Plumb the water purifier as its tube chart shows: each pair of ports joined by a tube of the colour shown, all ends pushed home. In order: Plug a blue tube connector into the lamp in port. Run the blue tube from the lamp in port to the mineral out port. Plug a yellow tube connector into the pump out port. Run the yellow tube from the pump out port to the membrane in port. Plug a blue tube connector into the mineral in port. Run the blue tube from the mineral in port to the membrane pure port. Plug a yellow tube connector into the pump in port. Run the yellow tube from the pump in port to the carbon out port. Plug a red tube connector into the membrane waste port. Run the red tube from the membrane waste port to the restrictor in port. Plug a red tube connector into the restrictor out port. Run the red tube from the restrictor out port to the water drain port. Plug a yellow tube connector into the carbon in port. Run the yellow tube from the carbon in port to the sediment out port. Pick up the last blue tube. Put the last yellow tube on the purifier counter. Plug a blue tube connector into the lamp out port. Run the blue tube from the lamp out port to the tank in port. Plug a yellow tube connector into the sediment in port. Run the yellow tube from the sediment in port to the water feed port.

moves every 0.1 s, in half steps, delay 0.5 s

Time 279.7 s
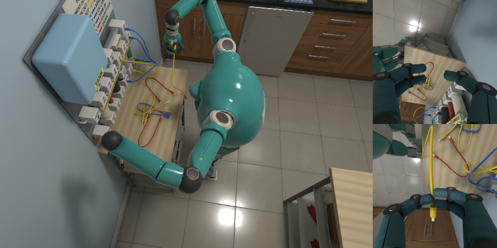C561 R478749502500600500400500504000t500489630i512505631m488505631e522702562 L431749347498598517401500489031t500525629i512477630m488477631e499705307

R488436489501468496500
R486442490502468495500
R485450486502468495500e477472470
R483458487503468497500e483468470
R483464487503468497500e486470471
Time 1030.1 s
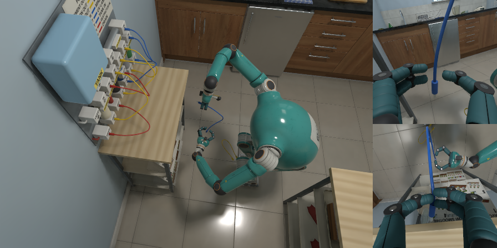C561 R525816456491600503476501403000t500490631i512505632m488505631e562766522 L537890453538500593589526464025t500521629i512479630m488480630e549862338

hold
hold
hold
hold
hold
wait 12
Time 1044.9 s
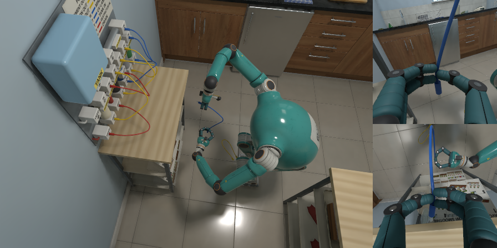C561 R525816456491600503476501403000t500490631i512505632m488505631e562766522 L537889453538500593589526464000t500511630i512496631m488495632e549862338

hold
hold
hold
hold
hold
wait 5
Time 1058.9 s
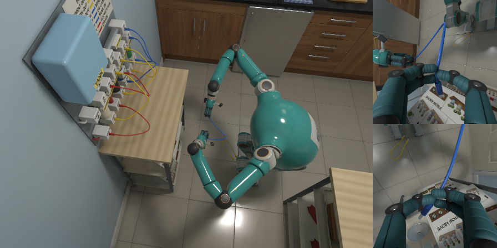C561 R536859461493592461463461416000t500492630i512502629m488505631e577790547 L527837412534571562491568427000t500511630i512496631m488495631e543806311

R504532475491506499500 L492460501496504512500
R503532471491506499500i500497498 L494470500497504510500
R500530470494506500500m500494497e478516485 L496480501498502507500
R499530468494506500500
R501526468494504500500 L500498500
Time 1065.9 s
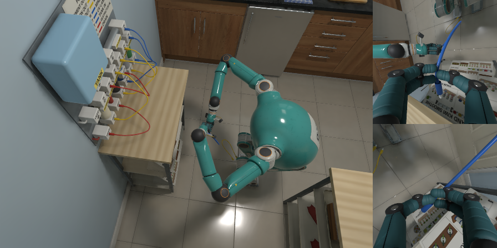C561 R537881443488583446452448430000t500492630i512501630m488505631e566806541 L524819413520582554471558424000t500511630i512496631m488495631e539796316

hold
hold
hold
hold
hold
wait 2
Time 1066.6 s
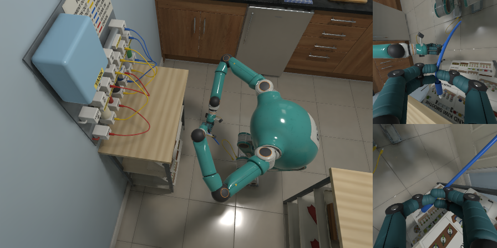C561 R537881443488583446452448430000t500492630i512501630m488505631e566806541 L524819413520582554471558424000t500511630i512496631m488495631e539796316

hold
hold
hold
hold
hold
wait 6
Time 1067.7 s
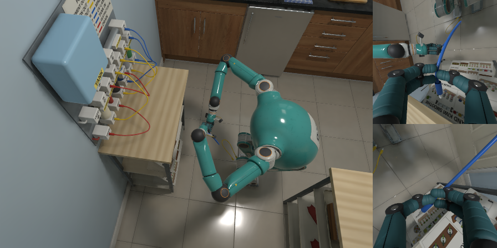C561 R537881443488583446452448430000t500492630i512501630m488505631e566806541 L524819413520582554471558424000t500511630i512496631m488495631e539796316

hold
hold
hold
hold
hold
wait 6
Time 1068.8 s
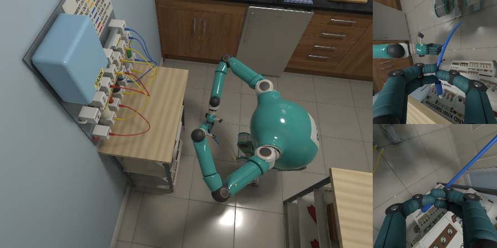C561 R537881443488583446452448430000t500492630i512501630m488505631e566806541 L524819413520582554471558424000t500511630i512496631m488495631e539796316

hold
hold
hold
hold
hold
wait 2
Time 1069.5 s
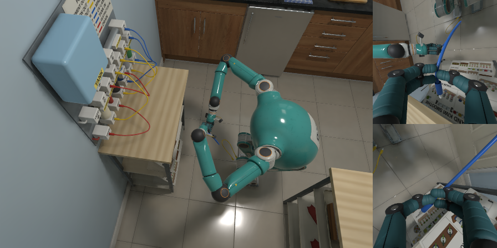C561 R537881443488583446452448430000t500492630i512501630m488505631e566806541 L524819413520582554471558424000t500511630i512496631m488495631e539796316

hold
hold
hold
hold
hold
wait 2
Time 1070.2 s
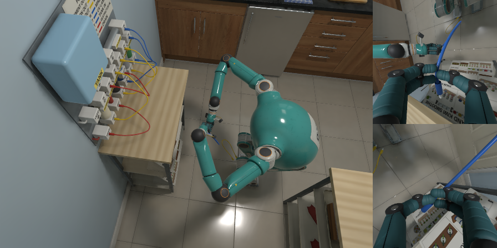C561 R537881443488583446452448430000t500492630i512501630m488505631e566806541 L524819413520582554471558424000t500511630i512496631m488495631e539796316

hold
hold
hold
hold
hold
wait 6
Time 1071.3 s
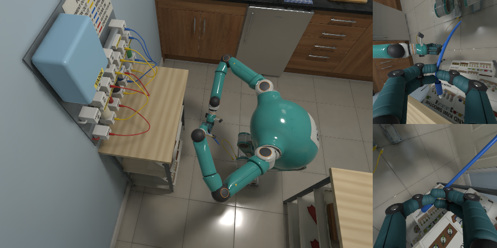C561 R537881443488583446452448430000t500492630i512501630m488505631e566806541 L524819413520582554471558424000t500511630i512496631m488495631e539796316

hold
hold
hold
hold
hold
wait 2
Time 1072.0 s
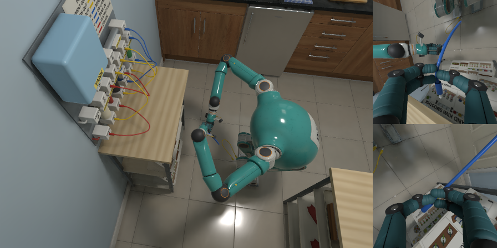C561 R537881443488583446452448430000t500492630i512501630m488505631e566806541 L524819413520582554471558424000t500511630i512496631m488495631e539796316

hold
hold
hold
hold
hold
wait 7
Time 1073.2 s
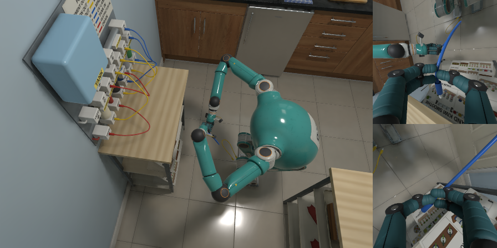C561 R537881443488583446452448430000t500492630i512501630m488505631e566806541 L524819413520582554471558424000t500511630i512496631m488495631e539796316

hold
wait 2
R501500502
R505504513503504501500t500505496i500498498m500496497
R508508529506506500500t500502498i500503500m500499499
R511514543508510497500t500496499i500510501m500506500 L500498500498500501500
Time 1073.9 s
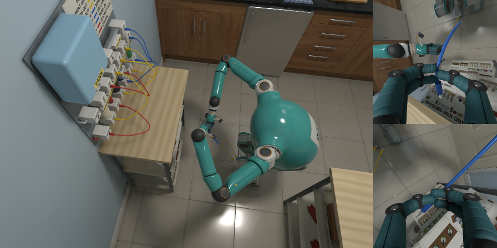C561 R537881443488583446452448430000t500492630i512501630m488505631e566806541 L524819413520582554471558424000t500511630i512496631m488495631e539796316

R514520552508512497500t500498500i500508501m500504500
R520532557509516497500t500491500i500513501m500510500
R524542555513518495500t500496500i500505500m500504500
R527552548513518493500t500494500i500507500m500506500e517512513
R529558541513518493500i500503500
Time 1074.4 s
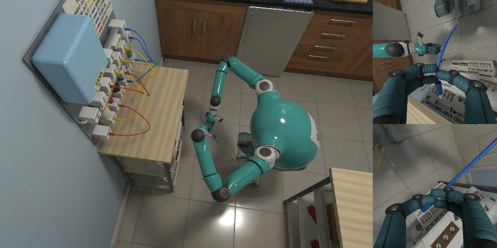C561 R538882447486585449449450430000t500492630i512502629m488505630e570805544 L524819413520582554471558423000t500511630i512496631m488495631e539796316

R529562534513518493500t500497500i500504500m500504500 L500500500
R527564529511518494500t500497500m500503500
R526566525511516494500
R527566522511516494500t500498500i500502500m500502500
R530568519509516495500
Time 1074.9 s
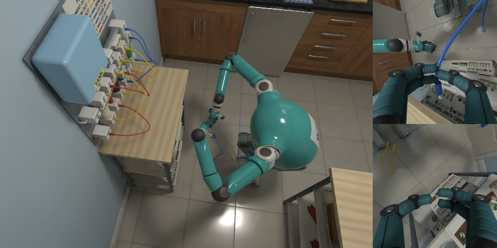C561 R544893462483590460436459435012t500485629i512514630m488513630e577809549 L524819413520582553471557423000t500511630i512496631m488495631e539796317

R528568518509514495500t500499500m500502500e501544491
R529570515509514495500m500501500
R528572513509514495500
R528572513509514495500
R527572512509514495500t500499500i500501500m500501500
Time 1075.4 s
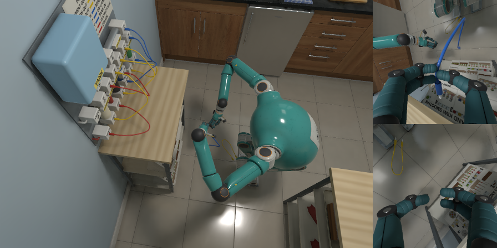C561 R552911469483595472424470442019t500481629i512517630m488517631e578821549 L524819413520582553471557423000t500511630i512496631m488495631e539796317

R526572508509514495500e501552478
R524572507509514495500
R523572505508514493500
R523574505506514494500
R523574505507512495500
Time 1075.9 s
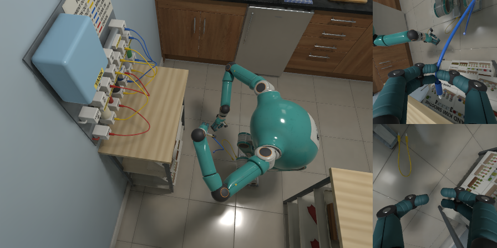C561 R560931474485597482415478451020t500481629i512518630m488518631e580835545 L524819413520582553471557423000t500511630i512496631m488495631e539796317

R523574505505510496500e510548473
R522572503504510494500
R522572501504510494500
R520574502502510495500
R520574503503510497500
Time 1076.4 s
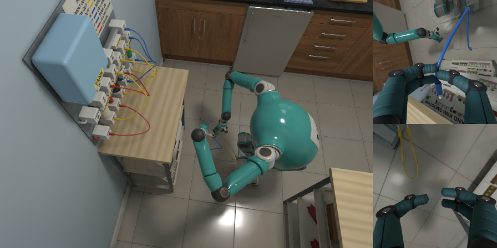C561 R567952475490599491409487462022t500480629i512519630m488519631e582850539 L524819413520582553471557423000t500511630i512496631m488495631e539796317

R520574503503508497500e514542461
R522574501502508495500
R519574500502510495500
R518572498502510495500
R515564499503508497500
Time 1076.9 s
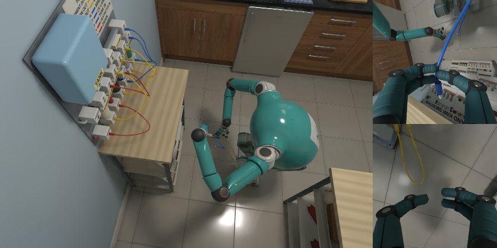C561 R573973476494600496405493470022t500480629i512519630m488519631e586863530 L524819413520582553471557423000t500511630i512496631m488495631e539796317

R513554500503506497500
R510538499501504497500
R506524498
R502512499502502499500e498506488
R500504500
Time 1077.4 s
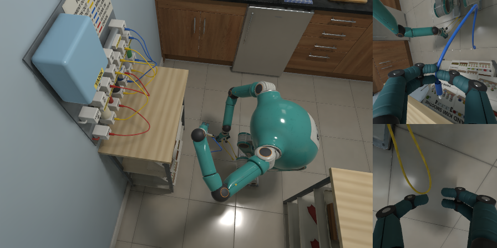C561 R578993476498600498402498479022t500480629i512519630m488519631e590874517 L524819413520582553471557423000t500511630i512496631m488495631e539796317

hold
hold
hold
hold
hold
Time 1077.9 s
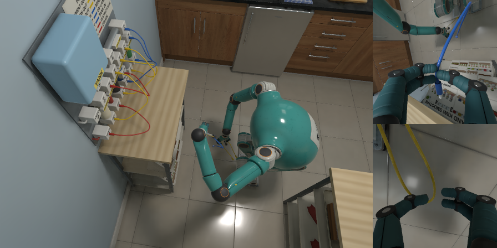C561 R580999476500600500402500482022t500480629i512519630m488519631e591878512 L524819413520582553471557423000t500511630i512496631m488495631e539796317

hold
hold
hold
hold
hold
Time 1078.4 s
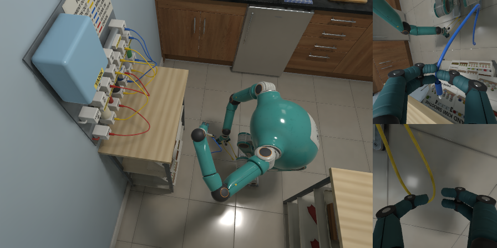C561 R580999476500600500402500482022t500480629i512519630m488519631e591878512 L524819413520582553471557423000t500511630i512496631m488495631e539796317

hold
hold
hold
hold
hold
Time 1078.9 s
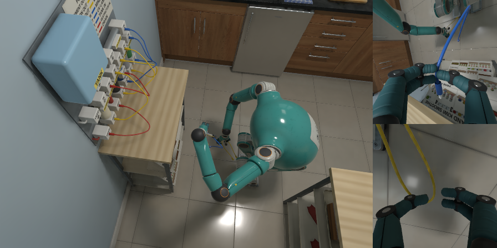C561 R580999476500600500402500482022t500480629i512519630m488519631e591878512 L524819413520582553471557423000t500511630i512496631m488495631e539796317

hold
hold
hold
hold
hold
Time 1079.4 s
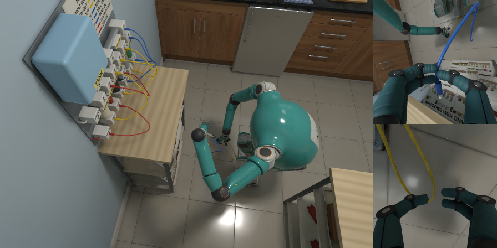C561 R580999476500600500402500482022t500480629i512519630m488519631e591878512 L524819413520582553471557423000t500511630i512496631m488495631e539796317

hold
hold
hold
hold
hold
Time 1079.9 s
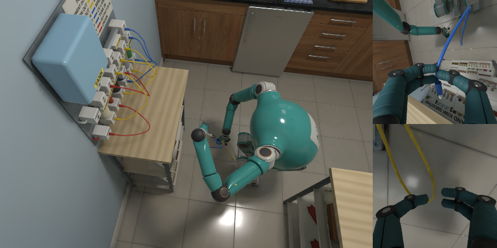C561 R580999476500600500402500482022t500480629i512519630m488519631e591878512 L524819413520582553471557423000t500511630i512496631m488495631e539796317

hold
hold
hold
hold
hold
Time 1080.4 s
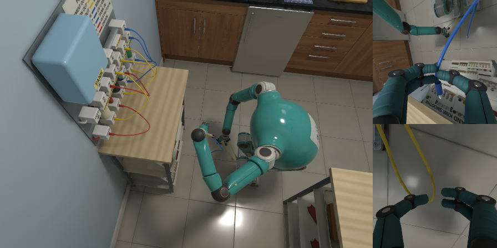C561 R580999476500600500402500482022t500480629i512519630m488519631e591878512 L524819413520582553471557423000t500511630i512496631m488495631e539796317

hold
hold
hold
hold
hold
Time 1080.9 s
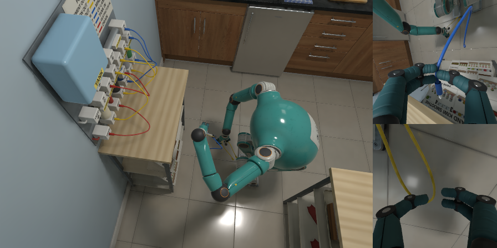C561 R580999476500600500402500482022t500480629i512519630m488519631e591878512 L524819413520582553471557423000t500511630i512496631m488495631e539796317

hold
hold
hold
hold
hold
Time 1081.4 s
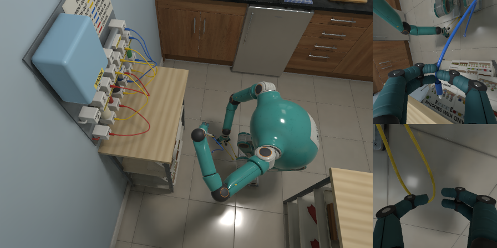C561 R580999476500600500402500482022t500480629i512519630m488519631e591878512 L524819413520582553471557423000t500511630i512496631m488495631e539796317

hold
hold
hold
hold
hold
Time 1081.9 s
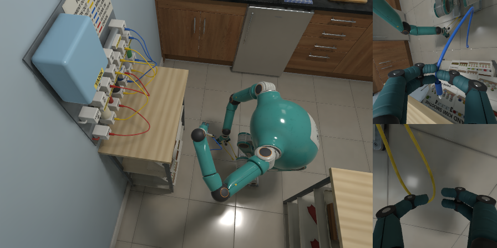C561 R580999476500600500402500482022t500480629i512519630m488519631e591878512 L524819413520582553471557423000t500511630i512496631m488495631e539796317

hold
hold
hold
hold
hold
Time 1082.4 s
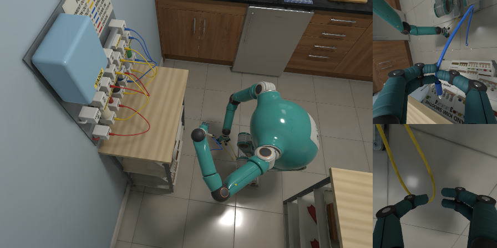C561 R580999476500600500402500482022t500480629i512519630m488519631e591878512 L524819413520582553471557423000t500511630i512496631m488495631e539796317

hold
hold
hold
hold
hold
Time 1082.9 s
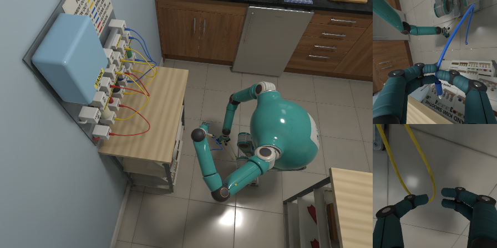C561 R580999476500600500402500482022t500480629i512519630m488519631e591878512 L524819413520582553471557423000t500511630i512496631m488495631e539796317

hold
hold
hold
hold
hold
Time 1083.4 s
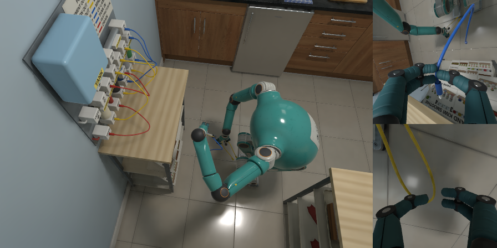C561 R580999476500600500402500482022t500480629i512519630m488519631e591878512 L524819413520582553471557423000t500511630i512496631m488495631e539796317

hold
hold
hold
hold
hold
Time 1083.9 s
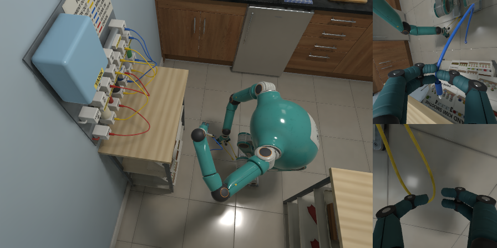C561 R580999476500600500402500482022t500480629i512519630m488519631e591878512 L524819413520582553471557423000t500511630i512496631m488495631e539796317

hold
hold
hold
hold
hold
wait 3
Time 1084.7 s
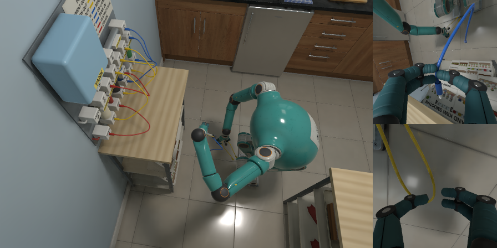C561 R580999476500600500402500482022t500480629i512519630m488519631e591878512 L524819413520582553471557423000t500511630i512496631m488495631e539796317

hold
hold
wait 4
R500504500
R500508500
R502514499
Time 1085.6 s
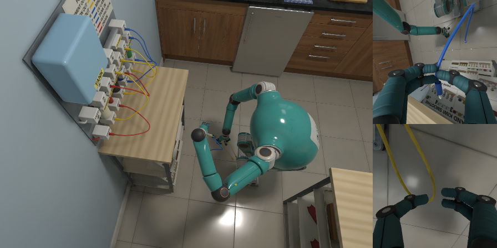C561 R580999476500600500402500482022t500480629i512519630m488519631e591878512 L524819413520582553471557423000t500511630i512496631m488495631e539796317

R502518499
R500520500
R498520501
R500520500
R500518500
R500516500
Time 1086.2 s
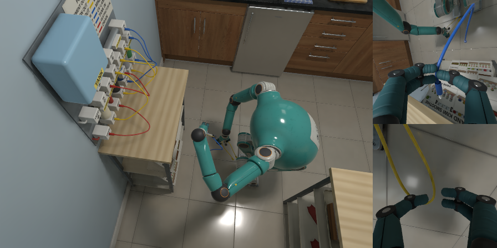C561 R580999476500600500402500482022t500480629i512519630m488519631e592879509 L524819413520582553471557423000t500511630i512496631m488495631e539796317

R500514500
R500510500
R500506500
hold
hold
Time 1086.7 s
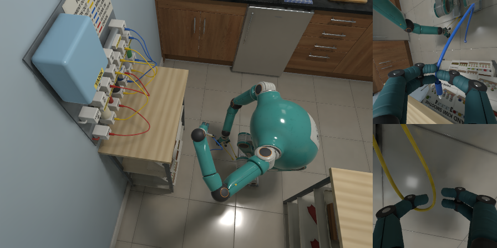C561 R580999476500600500402500482022t500480629i512519630m488519631e593882503 L524819413520582553471557423000t500511630i512496631m488495631e539796317

hold
R500500500
hold
hold
hold
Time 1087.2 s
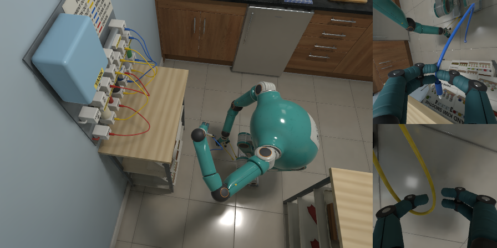C561 R580999476500600500402500482022t500480629i512519630m488519631e594883501 L524819413520582553471557423000t500511630i512496631m488495631e539796317

hold
hold
hold
hold
hold
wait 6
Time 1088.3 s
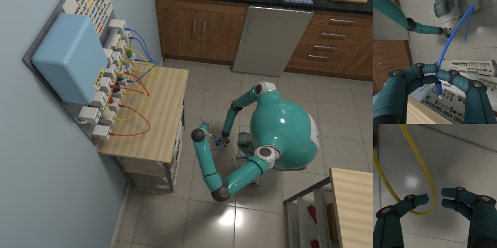C561 R580999476500600500402500482022t500480629i512519630m488519631e594883501 L524819413520582553471557423000t500511630i512496631m488495631e539796317

hold
hold
hold
hold
hold
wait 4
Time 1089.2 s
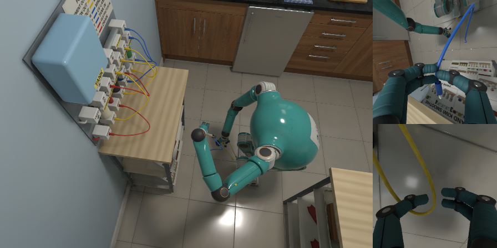C561 R580999476500600500402500482022t500480629i512519630m488519631e594883501 L524819413520582553471557423000t500511630i512496631m488495631e539796317

hold
hold
hold
hold
hold
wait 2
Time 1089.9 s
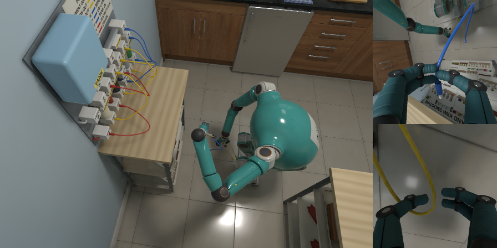C561 R580999476500600500402500482022t500480629i512519630m488519631e594883501 L524819413520582553471557423000t500511630i512496631m488495631e539796317

hold
hold
hold
hold
hold
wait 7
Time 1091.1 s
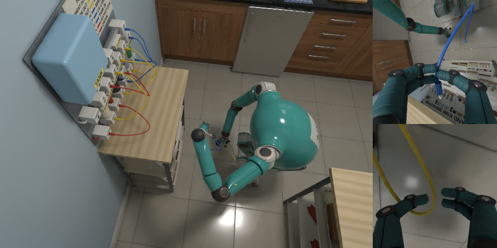C561 R580999476500600500402500482022t500480629i512519630m488519631e594883501 L524819413520582553471557423000t500511630i512496631m488495631e539796317

hold
hold
hold
hold
hold
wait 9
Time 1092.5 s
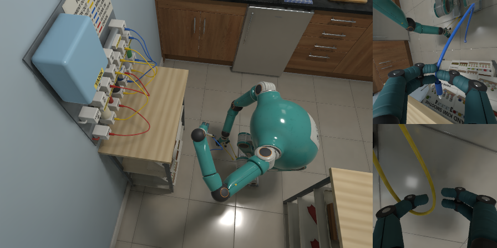C561 R580999476500600500402500482022t500480629i512519630m488519631e594883501 L524819413520582553471557423000t500511630i512496631m488495631e539796317

hold
hold
hold
hold
hold
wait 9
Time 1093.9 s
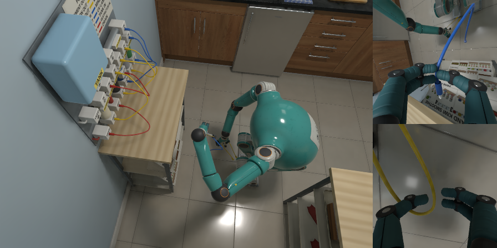C561 R580999476500600500402500482022t500480629i512519630m488519631e594883501 L524819413520582553471557423000t500511630i512496631m488495631e539796317

hold
hold
hold
hold
hold
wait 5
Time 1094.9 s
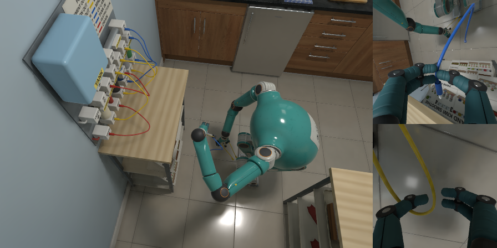C561 R580999476500600500402500482022t500480629i512519630m488519631e594883501 L524819413520582553471557423000t500511630i512496631m488495631e539796317

hold
hold
hold
hold
hold
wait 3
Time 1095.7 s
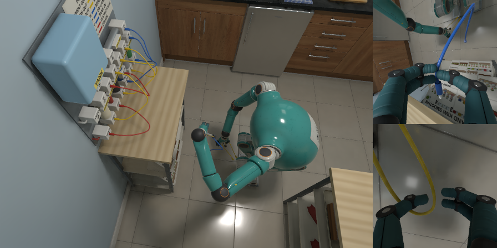C561 R580999476500600500402500482022t500480629i512519630m488519631e594883501 L524819413520582553471557423000t500511630i512496631m488495631e539796317

hold
hold
hold
hold
hold
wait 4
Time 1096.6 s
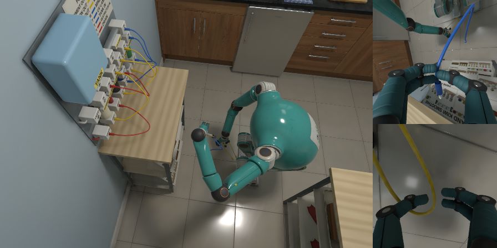C561 R580999476500600500402500482022t500480629i512519630m488519631e594883501 L524819413520582553471557423000t500511630i512496631m488495631e539796317

hold
hold
hold
hold
hold
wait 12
